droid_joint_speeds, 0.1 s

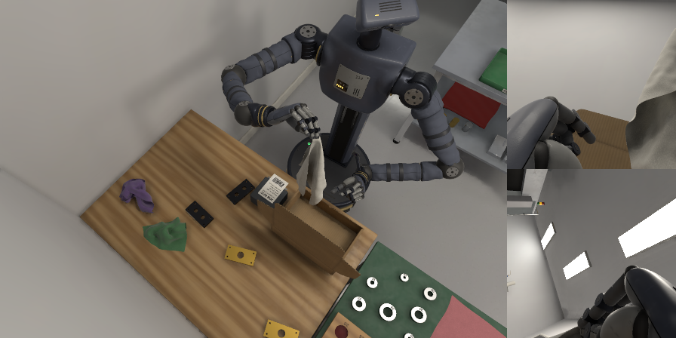R joints 88 28 -60 81 -8 46 71, 531 53 591, 24 96 -17, -58 28 76, 0, tips 13 43 124, 20 48 125, 4 49 127, -13 47 121, -27 49 110. L joints 18 50 -67 116 85 75 -11, 479 169 219, 87 -49 12, -24 -61 -76, 22, tips 15 -21 124, 15 -72 125, 6 -44 75, -10 -40 66, -21 -39 60. Torso joints 729. Base. Camera 1016 226 1386, -34 -29 -89, -56 82 -5

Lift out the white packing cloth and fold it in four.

[-0.02, 0.03, 0.00, 0.09, 0.01, -0.15, 0.03, 1.00, 0.000, 0.000, 0.000, 0.000, 0.000, 0.000, 0.000, 0.000, 0.000, 0.000, 0.000, 0.000, 0.000, 0.000, 0.000, -0.09, -0.32, 0.12, 0.13, 0.45, 0.11, -0.25, 0.77, 0.000, 0.000, 0.000, 0.000, 0.000, 0.000, 0.000, 0.000, 0.000, 0.000, 0.000, 0.000, 0.000, 0.000, 0.000, 0.000, 0.000, 0.000, 0.00]
